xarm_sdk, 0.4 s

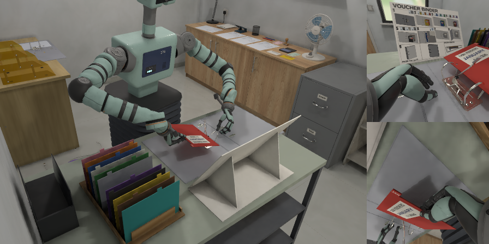R 465 -170 897, 18 95 -27, -31 -20 -93, 0, tips 12 32 104, 20 40 105, 5 45 105. L 487 69 838, -12 -70 -70, -99 17 0, 13, tips 13 -26 105, 18 -52 105, 4 -53 105. Base. Camera 1146 -902 1601, -58 62 -53, 72 70 3
right.set_servo_cartesian([464.6, -170.3, 897.3, -106.2, 15.1, -15.1])
right.set_gripper_position(0)
right.move_thumb(12.5, 32.3, 104.1)
right.move_index(20.1, 39.8, 104.8)
right.move_middle(4.7, 44.9, 105.3)
left.set_servo_cartesian([486.9, 68.6, 838.1, -179.9, -45.5, -99.7])
left.set_gripper_position(141)
left.move_thumb(12.8, -26.4, 104.8)
left.move_index(17.7, -52.2, 105.5)
left.move_middle(3.5, -52.6, 105.0)
base.move(0.0, 0.0, 0.0)

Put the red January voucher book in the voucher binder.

right.set_servo_cartesian([465.8, -171.4, 890.7, -106.4, 15.1, -15.0])
right.move_thumb(20.5, 52.3, 94.1)
right.move_index(15.8, 28.4, 99.5)
right.move_middle(3.8, 38.3, 102.0)
left.set_servo_cartesian([486.8, 68.5, 838.2, -179.9, -45.5, -99.7])
left.set_gripper_position(147)
left.move_thumb(12.4, -25.9, 105.2)
left.move_index(17.7, -52.4, 105.5)
left.move_middle(3.6, -52.7, 105.4)
